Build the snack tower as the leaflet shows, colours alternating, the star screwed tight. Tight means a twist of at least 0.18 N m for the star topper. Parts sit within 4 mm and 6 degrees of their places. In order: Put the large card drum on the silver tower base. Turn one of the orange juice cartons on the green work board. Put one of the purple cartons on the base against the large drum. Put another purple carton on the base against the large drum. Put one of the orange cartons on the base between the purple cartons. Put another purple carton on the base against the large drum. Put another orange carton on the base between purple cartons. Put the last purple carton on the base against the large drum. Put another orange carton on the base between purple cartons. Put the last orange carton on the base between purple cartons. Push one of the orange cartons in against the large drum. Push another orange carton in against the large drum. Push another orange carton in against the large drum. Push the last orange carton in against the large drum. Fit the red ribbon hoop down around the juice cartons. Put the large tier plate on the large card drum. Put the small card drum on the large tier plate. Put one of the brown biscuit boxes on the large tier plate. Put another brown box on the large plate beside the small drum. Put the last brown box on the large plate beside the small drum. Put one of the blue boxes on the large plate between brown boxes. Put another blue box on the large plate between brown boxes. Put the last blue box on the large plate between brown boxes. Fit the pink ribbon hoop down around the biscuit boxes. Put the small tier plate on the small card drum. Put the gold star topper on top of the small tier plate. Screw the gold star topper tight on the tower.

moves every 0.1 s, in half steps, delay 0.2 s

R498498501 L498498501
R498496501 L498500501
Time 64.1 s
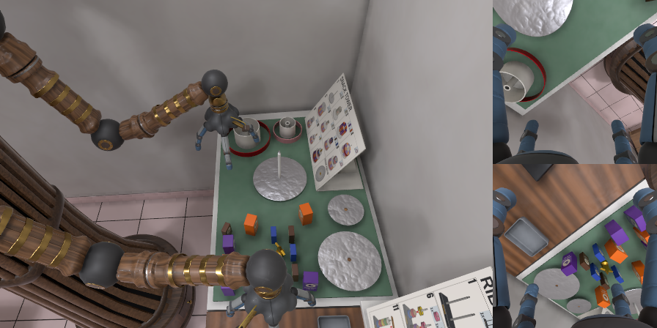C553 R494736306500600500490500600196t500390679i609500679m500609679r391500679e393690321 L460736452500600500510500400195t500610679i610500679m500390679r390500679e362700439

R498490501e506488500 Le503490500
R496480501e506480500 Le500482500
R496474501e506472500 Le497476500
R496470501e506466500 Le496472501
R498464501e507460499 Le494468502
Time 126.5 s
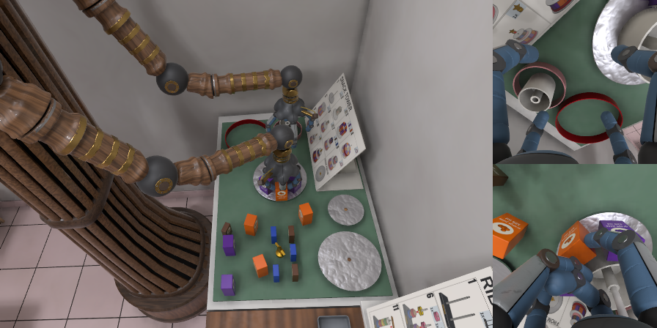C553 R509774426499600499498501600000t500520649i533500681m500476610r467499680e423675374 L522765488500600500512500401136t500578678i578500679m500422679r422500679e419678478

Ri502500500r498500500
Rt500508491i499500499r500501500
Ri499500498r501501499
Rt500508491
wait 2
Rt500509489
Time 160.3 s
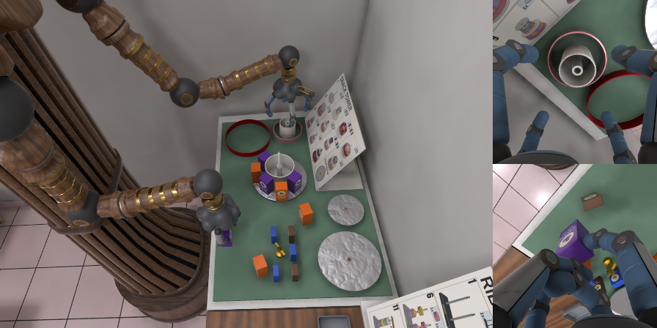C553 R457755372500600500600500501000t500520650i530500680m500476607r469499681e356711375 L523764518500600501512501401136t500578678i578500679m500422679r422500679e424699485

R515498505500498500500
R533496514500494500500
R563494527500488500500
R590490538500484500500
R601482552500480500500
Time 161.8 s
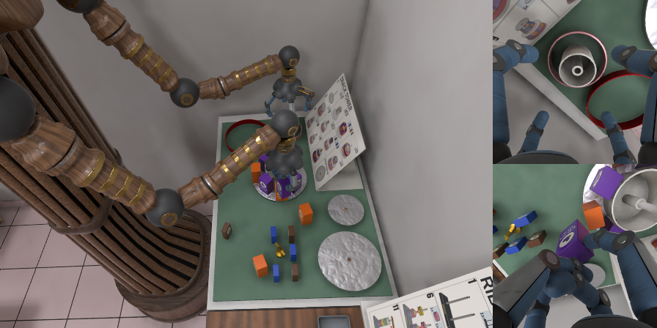C553 R514746420499600499587501548000t500520649i530501680m500476608r469499681e427697366 L523764518500600501512501401136t500578678i578500679m500422679r422500679e423699485

R530494620503476497500
R523500618503478497500
R518506612503480497500
R508510594503484497500
R502510575504488499500
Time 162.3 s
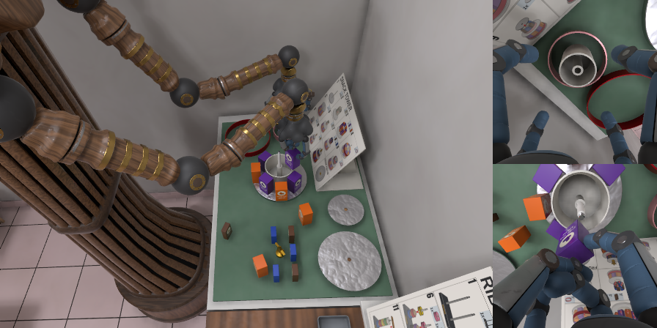C553 R522747453499600499575501566000t500520649i530501680m500476608r469499681e444682384 L523764519500600501512501401136t500578678i578500679m500422679r422500679e423700485

R500508548504492499500
R498504528503494497500
R496502511
hold
hold
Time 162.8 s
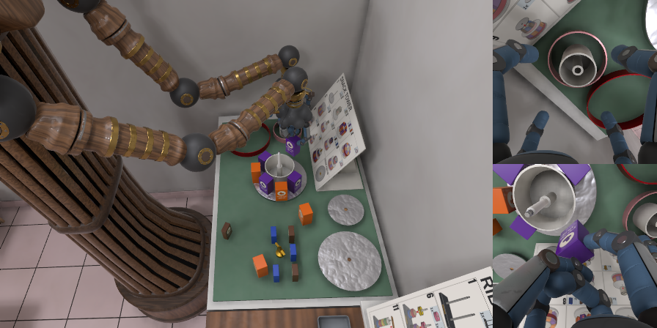C553 R523749466500600499570500571000t500520649i530501680m500476607r469499681e447676393 L523764519500600501512501401136t500578678i578500679m500422679r422500679e423700485

hold
R496512498502498499500
R495530497502496499500
R493554495500494497500
R495570497500492497500
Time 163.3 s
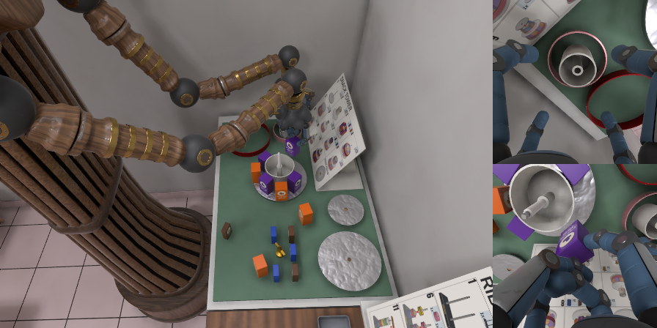C553 R523753466501600500569499572000t500520649i530501680m500476608r469499681e446677393 L523764519500600500512501401136t500578678i578500679m500422679r422500679e423700485

R493574495
R495566494500498497500
R496548495
R497528497
R499514498
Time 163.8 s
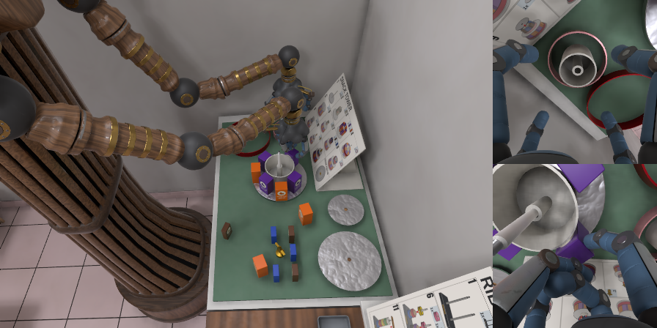C553 R522772465502600500566499575000t500520650i530501680m500476607r469499681e445677397 L523764519500600501512501401136t500578678i578500679m500422679r422500679e423700485

R497506497
R497500497
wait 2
R496496498
R496494498
R495494494
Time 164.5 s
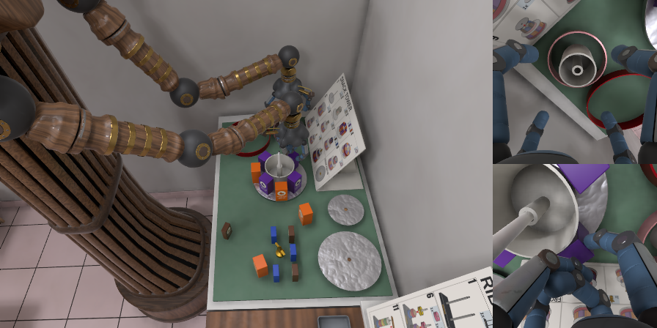C553 R522774465502600500566498575000t500520649i530501680m500476608r469499681e445677398 L523764519500600501512501401136t500578678i578500679m500422679r422500679e423700485

R493494492
R495496494
R496498495
hold
hold
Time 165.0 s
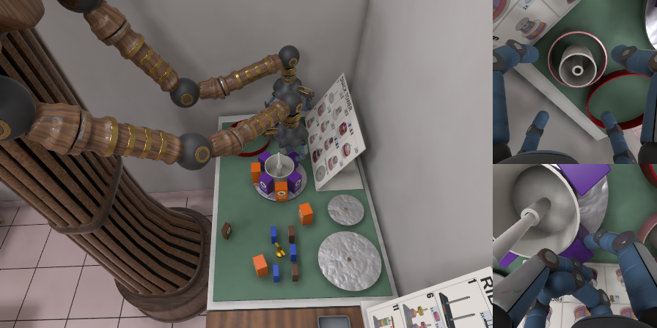C553 R522774464502600500566498575000t500520650i530501680m500476607r469500681e444678396 L523764519500600500512501401136t500578678i578500679m500422679r422500679e423700485

R497498497
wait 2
Rt500508490i506500500m500498505r497500500
Ri508500500r494500500
Ri507500499r493500500
R496498498i506500500
Rt500508490i502499500r499500500
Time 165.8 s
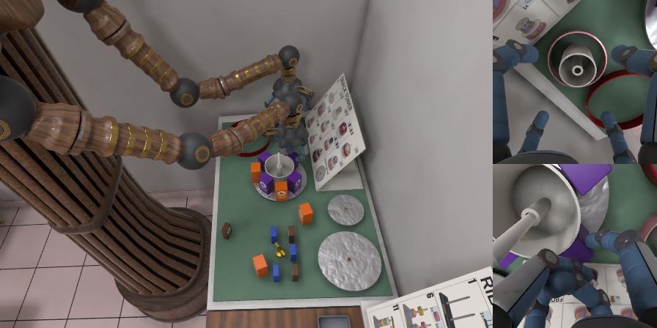C553 R522774464502600500566499575000t500520650i535502680m500476607r465500680e444678396 L523764519500600501512501401136t500578678i578500679m500422679r422500679e423700485

Rt500508489i500499500r501500499
R497498497t500508489
Ri499499499r500500499
hold
Rt500508490
Rt500508491
Rt500508491
hold
Rt500508490
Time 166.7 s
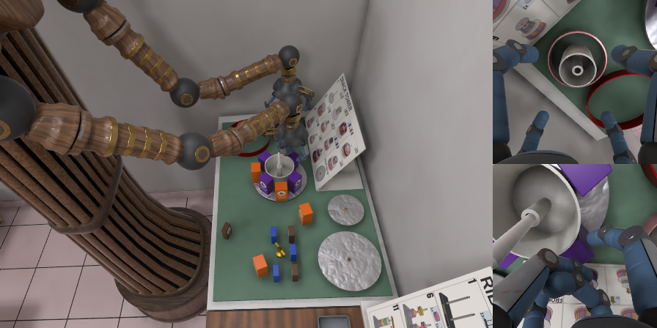C553 R522774464502600500566499575000t500520649i537500679m500476607r463500679e444678396 L523764519500600501512501401136t500578678i578500679m500422679r422500679e423700485

Rt500508489
R496496495t500508489
hold
hold
Rt500508491
hold
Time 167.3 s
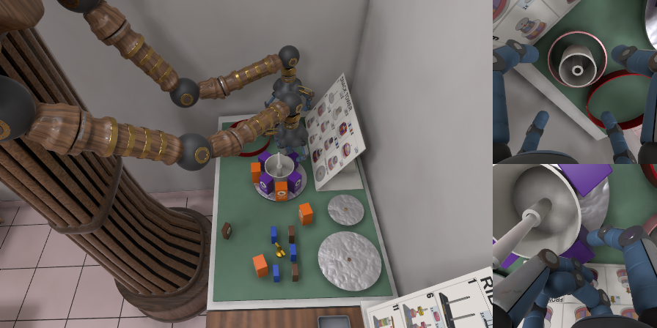C553 R522774464502600500566498575000t500520648i537500679m500476607r463500679e444678396 L523764519500600501512501401136t500578678i578500679m500422679r422500679e423700485

R499494498t500508491
R499490498t500508490
R499480496
R501466492t500508489
R517458474500506500500t500508489
R546464446501514502500
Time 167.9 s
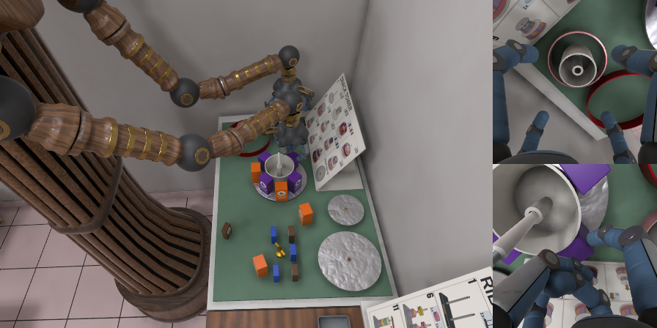C553 R522770464502600500566498575000t500520648i537500679m500476607r463500679e444679394 L523764519500600500512500401136t500578678i578500679m500422679r422500679e423700485

R559476422501520502500e539474474
R559488406500524503500t500508491
R548494394498528501500
R533498392500530500500t500508491
R514500389500530500500t500508490
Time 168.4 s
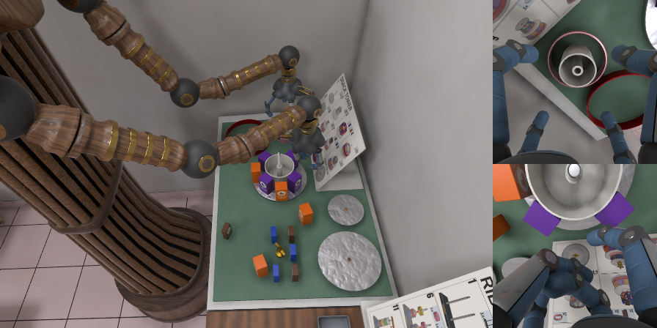C553 R537764442501600500580499560000t500520649i537500679m500476607r463500679e450676385 L523764519500600500512500401136t500578678i578500679m500422679r422500679e423700485

R503498385500530500500
R487500389500528500500t500508489
R471500395498526501500t500508489
R463502410498522501500
R465510430498516501500
